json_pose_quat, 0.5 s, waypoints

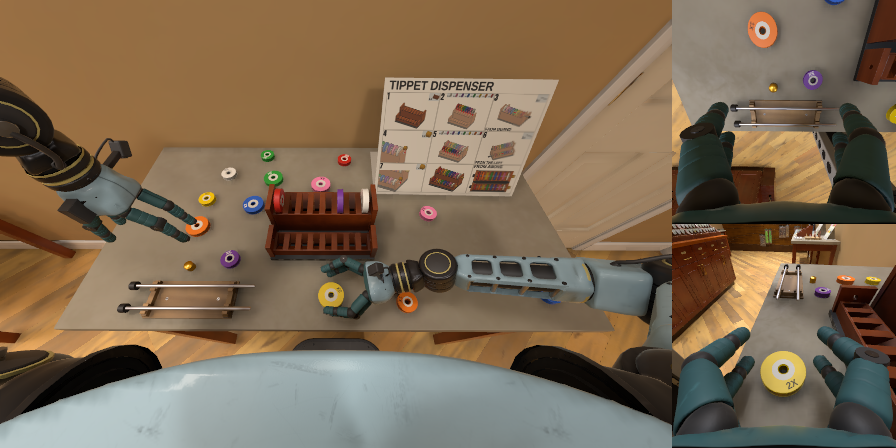R 255 11 52, -8 94 -32, 100 9 2, 69, tips 19 -43 131, 19 43 131, -19 42 131, -19 -43 131. L 329 341 191, 0 0 -100, 0 -100 0, 112, tips 19 66 131, 19 -66 131, -19 -66 131, -19 66 131. Base. Head 0 58. Camera 121 1 541, 53 0 -85, 0 -100 0
{"right": {"position": [0.255, 0.011, 0.052], "rotation": [0.425, -0.543, -0.605, -0.398], "gripper": 0.069, "thumb": [0.019, -0.043, 0.131], "index": [0.019, 0.043, 0.131], "middle": [-0.019, 0.042, 0.131], "ring": [-0.019, -0.043, 0.131]}, "left": {"position": [0.329, 0.341, 0.191], "rotation": [0.001, 1.000, 0.000, -0.001], "gripper": 0.112, "thumb": [0.019, 0.066, 0.131], "index": [0.019, -0.066, 0.131], "middle": [-0.019, -0.066, 0.131], "ring": [-0.019, 0.066, 0.131]}, "base": [0.000, 0.000, 0.000], "head": [0.001, 1.014]}

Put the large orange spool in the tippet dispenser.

{"right": {"position": [0.254, 0.011, 0.032], "rotation": [0.428, -0.547, -0.602, -0.395], "gripper": 0.070, "ring": [-0.019, -0.044, 0.131]}, "left": {"position": [0.330, 0.341, 0.191]}}
